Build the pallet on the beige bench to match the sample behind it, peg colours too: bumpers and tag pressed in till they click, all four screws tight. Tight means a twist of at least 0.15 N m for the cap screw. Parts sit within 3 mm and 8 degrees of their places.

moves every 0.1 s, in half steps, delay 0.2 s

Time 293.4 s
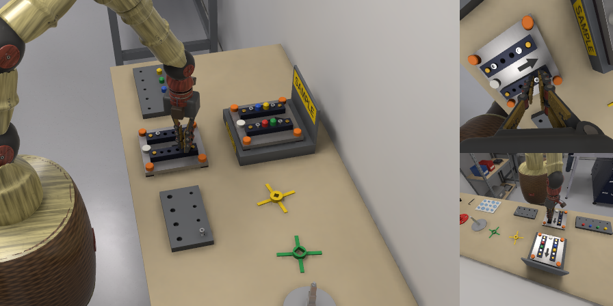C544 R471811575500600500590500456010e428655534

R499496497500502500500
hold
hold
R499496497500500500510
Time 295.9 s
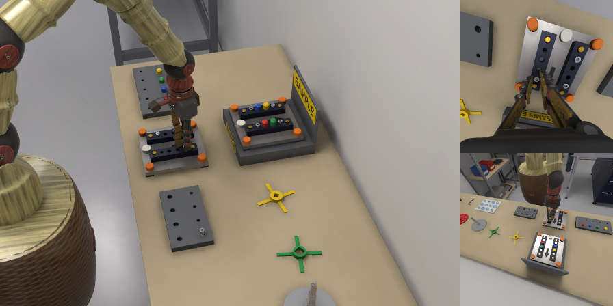C544 R471810575500600500432500573018e428654534

R499496497500374500500
R498496499501374498500
R498496499501374498500
R498496499498374499500
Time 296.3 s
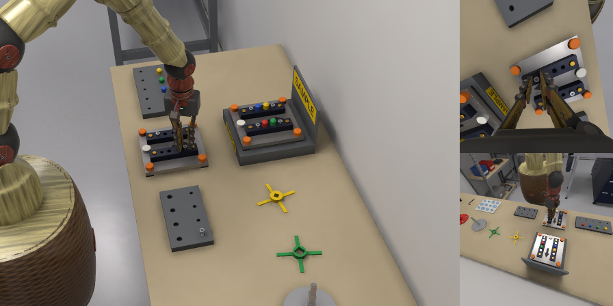C544 R471810575500600500400500492018e428654534

R498496499498374499500
R498498499500372500500
R497496498500372500500
R498496496500374500500
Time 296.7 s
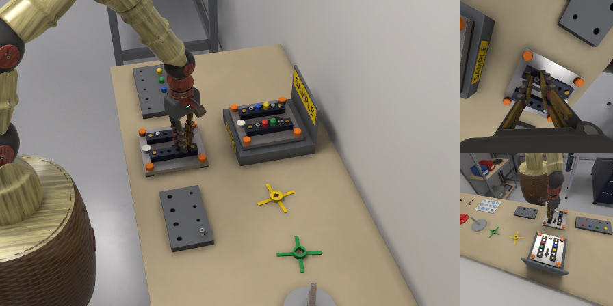C544 R471810575500600500444500417018e428654534

R497496498501374498500
R498498496501374498500
R498500496500400500482
R499498497500448500500
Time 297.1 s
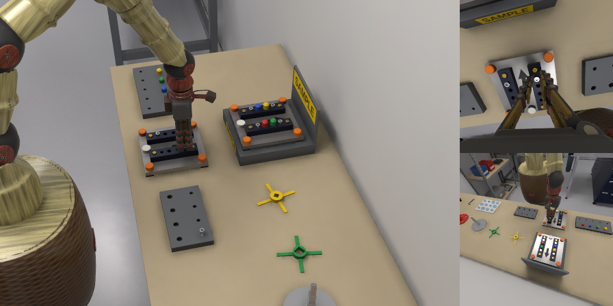C544 R471810575500600500530500405018e427654534

hold
hold
hold
hold
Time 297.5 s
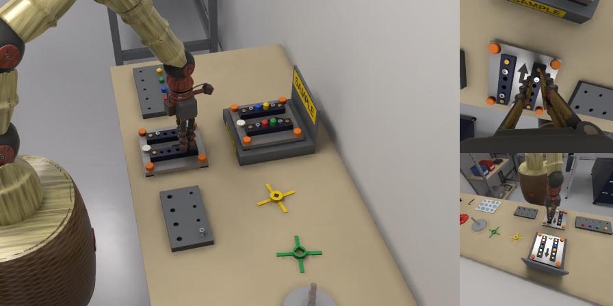C544 R471811575500600500551500414016e427654534

hold
hold
hold
hold
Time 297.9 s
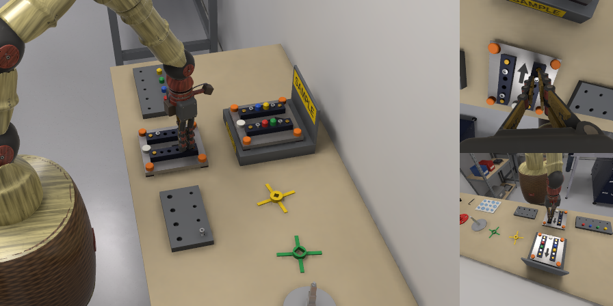C544 R471811575500600500550500414009e427654534

R498496499500526500500
R498496499500574500500
R499496497500610500500
R499496497500624500500
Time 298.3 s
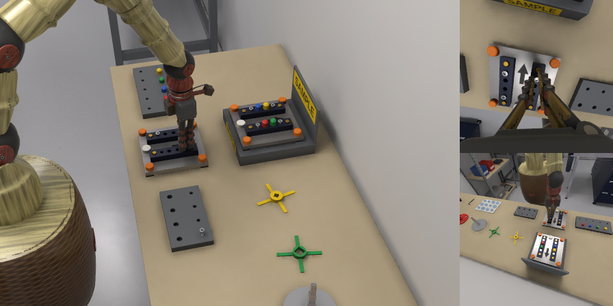C544 R471811575500600500530500405009e427654534

R499496497500626500500
R499496497502628501500
R499496497502626501500
R499496497502626501500
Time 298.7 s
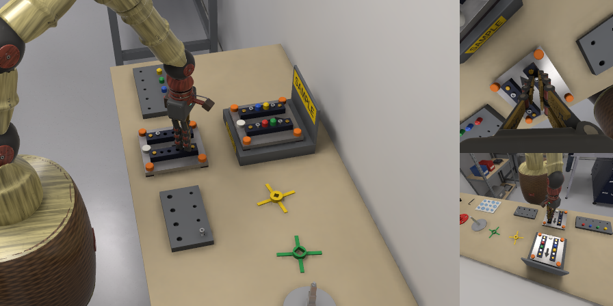C544 R471811575500600500445500417009e428654534

R498496496500626500500
R498496496500628500500
R498496496502626501500
R498496496502626501500
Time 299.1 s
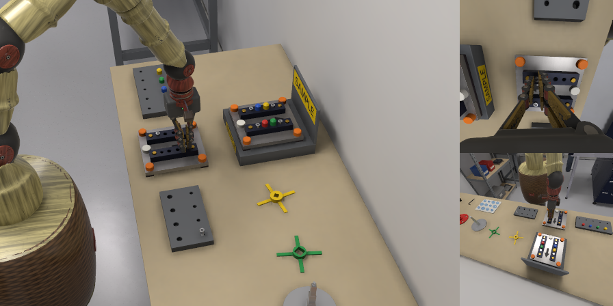C544 R471811575500600500400500491009e428654534

R497496498502626501500
R497496498502628501500
R497496498502628501500
R497496498502626501500
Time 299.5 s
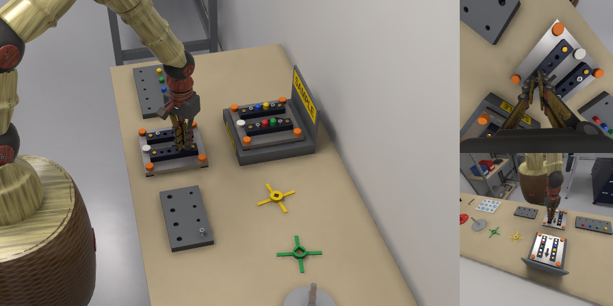C544 R471811575500600500431500572009e427654534

R497496498502626501500
R497496498502626501500
R497496498502626501500
R498496499502626501500
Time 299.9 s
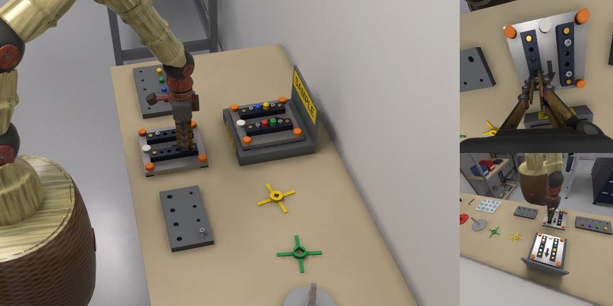C544 R471811575500600499513501599008e427654534

R498496499502626501500
R498496499503626499500
R498496499503626499500
R498496499503628499500
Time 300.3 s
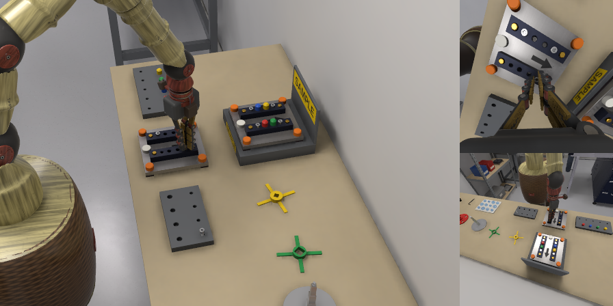C544 R471811575500600499586500552008e428654534

R498496499502628501500
R498498499500626500500
R498496499500600500500
R498496499500552500500
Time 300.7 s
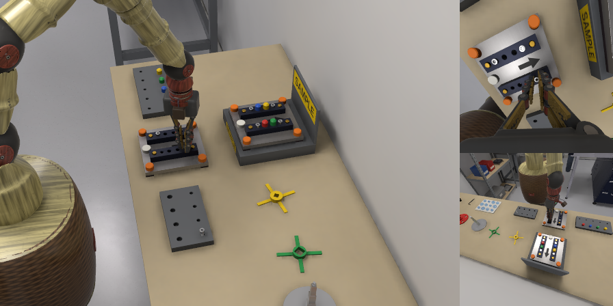C544 R471811575500600500594500465008e427655534

hold
hold
R499496497500500500510
hold
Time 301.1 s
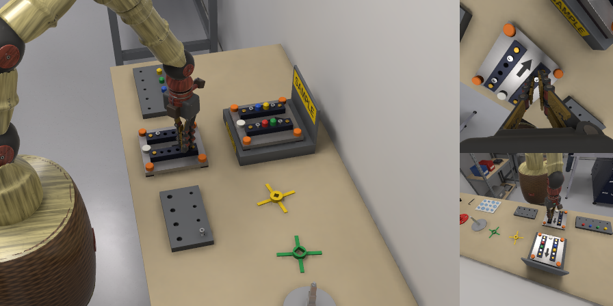C544 R471811575500600500583500445008e427655534

hold
hold
hold
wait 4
R497498498
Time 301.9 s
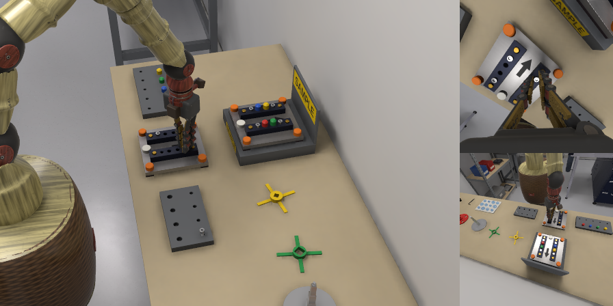C544 R471811575500600499583500445018e428655534

R497498498500492500500
R497496498500450500500
R499496497500406500500
R499496497500382500500
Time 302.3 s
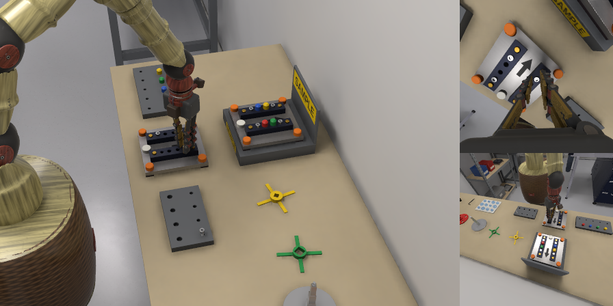C544 R471811575500600499590500456019e427654534

R499496497500376500500
R498496496500374500500
R499496497500376500500
R499496497500376500500
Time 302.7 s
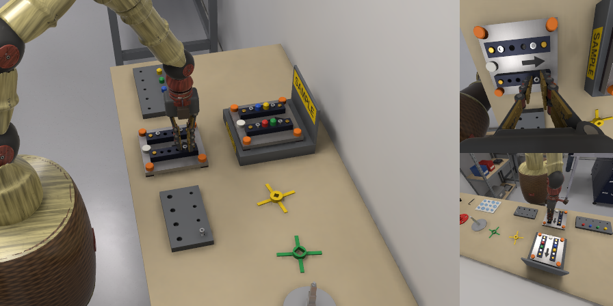C544 R471811575500600500592500539019e427654534

R499496497500376500500
R499496497500376500500
R499496497500376500500
R499496497500376500500
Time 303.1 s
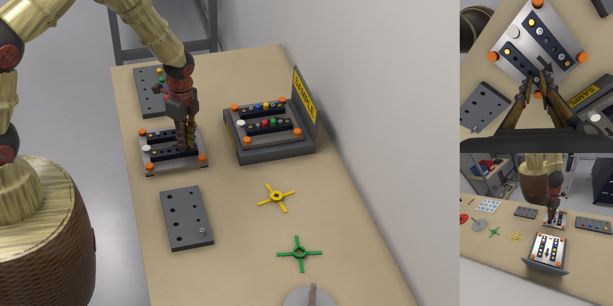C544 R471811575500600500528500596019e427654534

R499498497498374499500
R501498498499374497500
R498498499500376500500
R499496497500376500500
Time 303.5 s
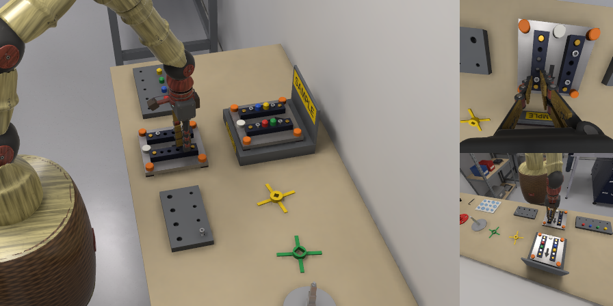C544 R471811575500600500444500583019e428654534

R499498497500384500481
R499498497500424500500
R498498499500470500500
hold
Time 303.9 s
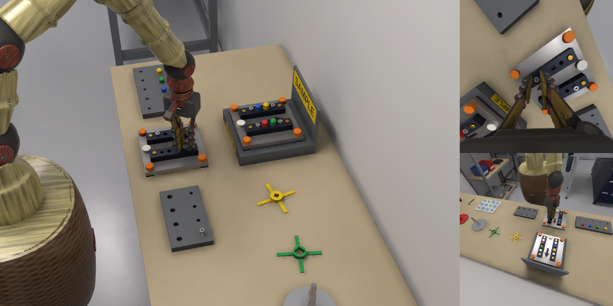C544 R471811575500600500402500522019e428655534

hold
hold
hold
hold
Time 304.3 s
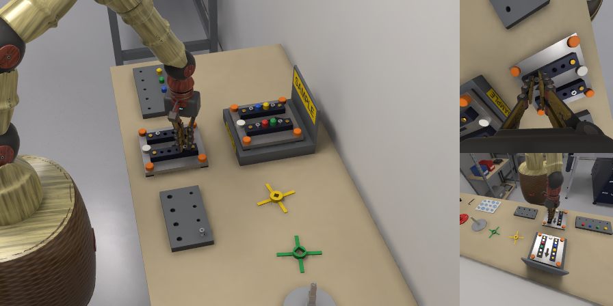C544 R471811575500600500402500520010e428655534

hold
hold
R498496496500548500500
R498496496500598500500
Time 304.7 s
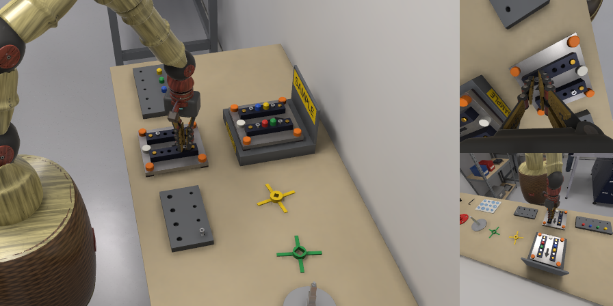C544 R471811575500600500402500520010e428655534

R498496496502622501500
R497496498502624501500
R497496498502624501500
R497496498500624500500
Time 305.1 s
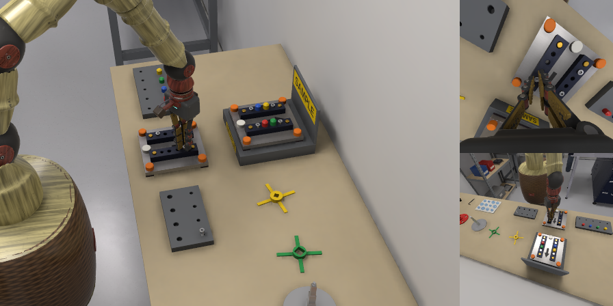C544 R471811575500600500443500582010e428655534

R497496498502624501500
R497496498502626501500
R497496498502626501500
R498496499502624501500
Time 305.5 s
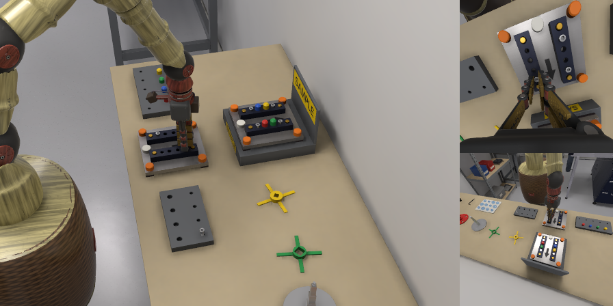C544 R471811575501600500527500596010e427654534

R498496499502624501500
R498496499502624501500
R498496499502626501500
R498496499500626500500
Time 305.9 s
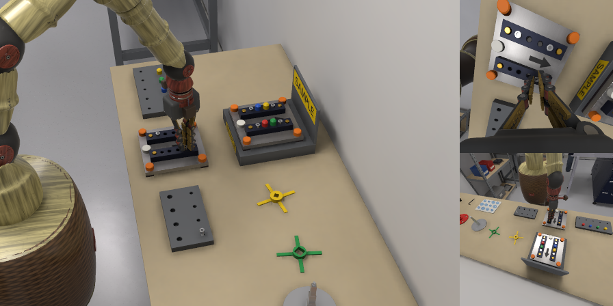C544 R471811575500600500591500541010e428655534

R498496499500626500500
R498496499500618500500
R499496497501578498500
hold
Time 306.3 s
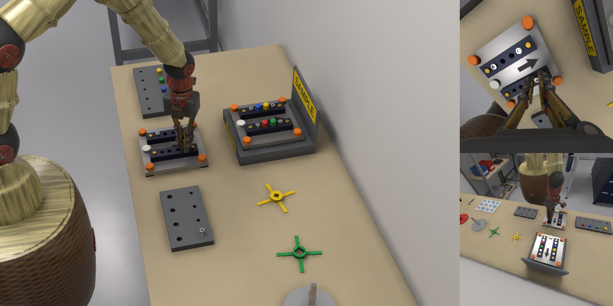C544 R471811575500600499590500457011e428655534

R496496495500506500500
hold
hold
R496496495500498500510
